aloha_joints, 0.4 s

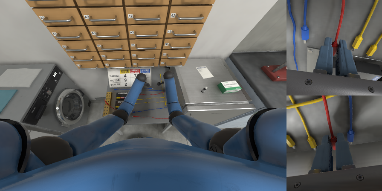R joints -1 23 78 -17 -100 85, 576 -277 38, 1 -29 -96, 100 4 0, 12. L joints -25 29 68 -14 -104 115, 557 51 36, -1 27 -96, -100 -5 0, 12. Torso joints 624. Base. Camera 98 -3 794, 50 -2 -86, -4 -100 0
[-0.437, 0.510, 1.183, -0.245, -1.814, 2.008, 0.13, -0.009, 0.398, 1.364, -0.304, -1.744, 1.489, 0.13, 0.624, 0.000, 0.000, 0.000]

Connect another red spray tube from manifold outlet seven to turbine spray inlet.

[-0.372, 0.449, 1.352, -0.180, -1.874, 1.979, 0.00, -0.025, 0.381, 1.414, -0.217, -1.781, 1.519, 0.00, 0.624, 0.000, 0.000, 0.000]
